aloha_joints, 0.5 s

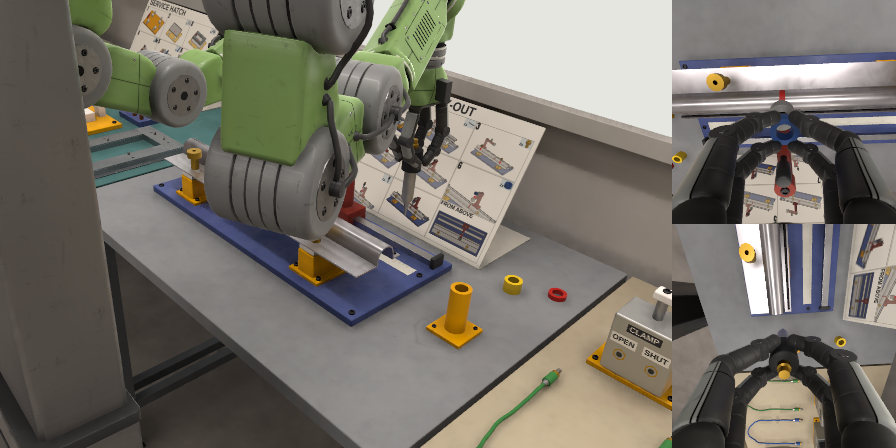R joints -27 -7 89 29 59 -147 85, 482 5 288, -1 0 -100, 100 1 -1, 6, tips 19 -11 145, 18 11 145, -18 10 145, -18 -10 145. L joints 12 -26 81 57 120 148 18, 452 275 226, -1 0 -100, 1 100 0, 8, tips 19 12 144, 18 -12 144, -18 -10 144, -18 12 145. Torso joints 847. Base. Camera -244 -629 693, 58 65 -49, 76 -65 5
[0.205, -0.460, 1.417, 1.003, 2.090, 2.583, 0.306, 0.06, 0.019, 0.012, 0.144, 0.018, -0.012, 0.144, -0.018, -0.010, 0.144, -0.018, 0.012, 0.145, -0.466, -0.116, 1.560, 0.507, 1.032, -2.558, 1.488, 0.05, 0.019, -0.011, 0.145, 0.018, 0.011, 0.145, -0.018, 0.010, 0.145, -0.018, -0.010, 0.145, 0.847, 0.000, 0.000, 0.000]

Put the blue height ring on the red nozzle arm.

[0.197, -0.464, 1.375, 1.037, 2.113, 2.555, 0.336, 0.00, 0.018, 0.007, 0.142, 0.018, -0.002, 0.141, -0.018, -0.002, 0.140, -0.018, 0.002, 0.140, -0.466, -0.116, 1.562, 0.506, 1.033, -2.559, 1.489, 0.00, 0.018, -0.004, 0.142, 0.019, -0.001, 0.140, -0.017, 0.000, 0.141, -0.017, -0.001, 0.141, 0.848, 0.000, 0.000, 0.000]
